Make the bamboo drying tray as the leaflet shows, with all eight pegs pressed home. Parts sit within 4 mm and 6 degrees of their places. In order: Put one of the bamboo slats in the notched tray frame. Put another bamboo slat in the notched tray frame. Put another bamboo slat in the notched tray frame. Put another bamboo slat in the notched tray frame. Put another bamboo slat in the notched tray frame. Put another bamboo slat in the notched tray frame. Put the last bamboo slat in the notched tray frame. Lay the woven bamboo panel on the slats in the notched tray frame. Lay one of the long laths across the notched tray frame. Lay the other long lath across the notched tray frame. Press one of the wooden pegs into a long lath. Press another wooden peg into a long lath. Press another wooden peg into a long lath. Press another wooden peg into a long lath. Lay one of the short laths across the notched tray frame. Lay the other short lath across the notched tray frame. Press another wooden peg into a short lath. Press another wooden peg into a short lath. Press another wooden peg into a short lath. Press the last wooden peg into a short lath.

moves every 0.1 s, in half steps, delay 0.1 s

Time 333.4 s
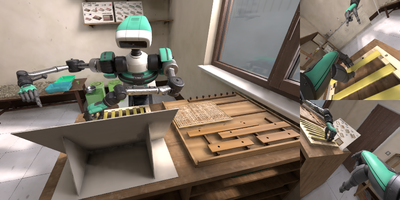C530 R337597409533588464559452436072t515488623i515605624m506544574r490540566l479539560e344571512 L417614389471595493594530516015t515468624i523438625m507437625r490457556l478458551e528588431

hold
hold
Lt502486496m500506498
Lt502485495i499508497m500507497
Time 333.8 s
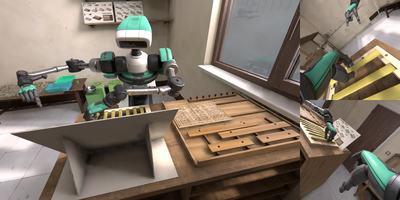C530 R337597409533588464559452436072t515488623i515605624m506544574r490540566l479539560e344571512 L417614389471595493594530516016t515468624i524438625m506437625r490457556l478458551e528588431

Li499509497
hold
Lt502484495
hold
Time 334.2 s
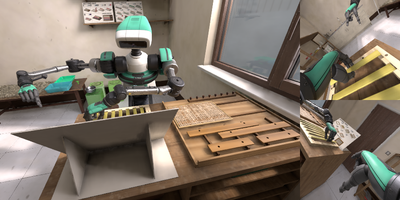C530 R337597409533588464559452436072t515488623i515605624m506544574r490540566l479539560e344571512 L417614389471595493594530516015t515468624i524438625m506438625r490457556l478458551e528588431

hold
hold
hold
hold
